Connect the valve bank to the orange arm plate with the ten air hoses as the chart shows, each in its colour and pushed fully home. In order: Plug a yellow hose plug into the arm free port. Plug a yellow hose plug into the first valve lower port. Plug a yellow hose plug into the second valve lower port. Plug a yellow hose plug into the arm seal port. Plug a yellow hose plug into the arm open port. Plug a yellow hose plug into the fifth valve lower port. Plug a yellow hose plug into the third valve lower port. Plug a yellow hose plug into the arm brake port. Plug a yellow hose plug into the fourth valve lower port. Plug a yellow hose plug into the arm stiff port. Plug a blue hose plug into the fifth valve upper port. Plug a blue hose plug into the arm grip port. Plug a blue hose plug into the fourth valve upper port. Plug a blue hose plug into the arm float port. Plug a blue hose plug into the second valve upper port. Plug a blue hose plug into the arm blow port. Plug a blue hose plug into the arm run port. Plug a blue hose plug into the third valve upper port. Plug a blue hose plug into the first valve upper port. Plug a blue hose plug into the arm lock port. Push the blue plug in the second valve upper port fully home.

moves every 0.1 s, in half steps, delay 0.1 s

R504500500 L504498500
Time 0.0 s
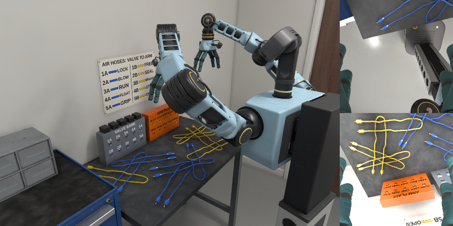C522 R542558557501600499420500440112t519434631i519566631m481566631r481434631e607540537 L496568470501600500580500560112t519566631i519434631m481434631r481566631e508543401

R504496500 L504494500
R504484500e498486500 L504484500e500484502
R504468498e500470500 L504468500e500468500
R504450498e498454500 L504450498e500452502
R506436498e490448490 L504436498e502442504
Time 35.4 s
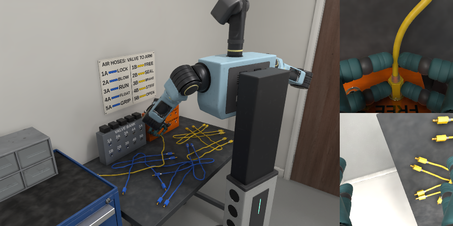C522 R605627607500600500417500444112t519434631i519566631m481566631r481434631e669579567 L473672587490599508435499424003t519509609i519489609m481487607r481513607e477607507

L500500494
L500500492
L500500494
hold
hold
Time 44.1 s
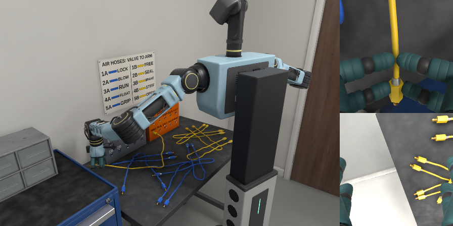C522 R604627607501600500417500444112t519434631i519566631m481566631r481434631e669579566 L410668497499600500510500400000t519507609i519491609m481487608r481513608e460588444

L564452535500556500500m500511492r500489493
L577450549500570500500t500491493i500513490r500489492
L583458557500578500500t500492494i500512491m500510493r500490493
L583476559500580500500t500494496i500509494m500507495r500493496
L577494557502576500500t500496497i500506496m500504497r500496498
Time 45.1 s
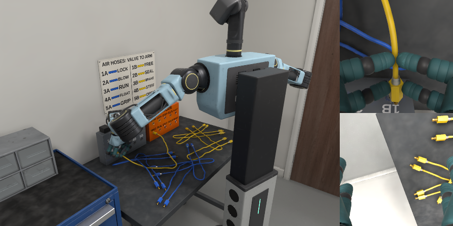C522 R604627607500600500417500444112t519434631i519566631m481566631r481434631e669579567 L430666515499600501438500421000t519507609i519491609m481487609r481514609e459590447

L492534510
hold
L498506500
hold
hold
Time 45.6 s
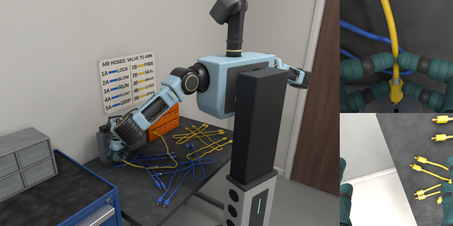C522 R604627607500600500417500444112t519434631i519566631m481566631r481434631e669579566 L429672517499600501437500422000t519507609i519491609m481487609r481514609e460593450

hold
hold
hold
L494500504502502502500
L486502510502502504500
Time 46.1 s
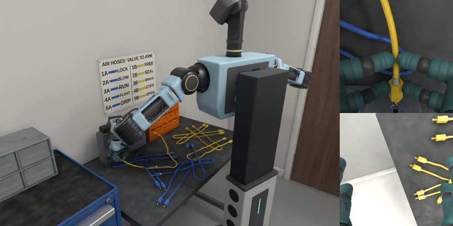C522 R604627607500600500417500444112t519434631i519566631m481566631r481434631e669579566 L429672517499600501437500422000t519507609i519491609m481487609r481514609e460593450

L480502514502502504500
L480500514
L480500512
L480498512
L480498514
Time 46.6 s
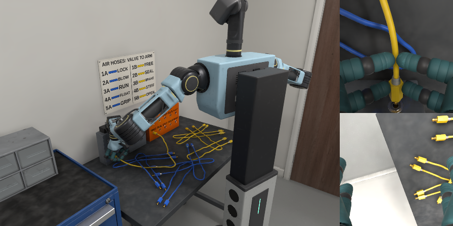C522 R604627607500600500417500444112t519434631i519566631m481566631r481434631e669579566 L425672519497600502437500423000t519507609i519491609m481487609r481514609e460595453

L480498516
L478498518
L478498516
L482500512
hold
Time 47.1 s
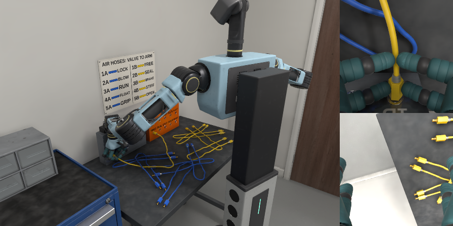C522 R605627607500600500417500444112t519434631i519566631m481566631r481434631e669579567 L422672522497600502436500423000t519508609i519491609m481487608r481513608e459596457

L494500502
L500500496
L502500496
hold
hold
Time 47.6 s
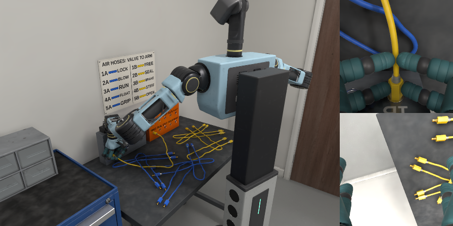C522 R604627607500600500417500444112t519434631i519566631m481566631r481434631e669579566 L422672522496600502436499423000t519508609i519491609m481487608r481513608e459596456

hold
hold
L498500498t500499498i500503497m500502499r500499499
Lt500506500i500495500m500496501r500504501
Lt500514500i500487500m500490501r500510501
L500498498t500515500i500485500m500489501r500511502
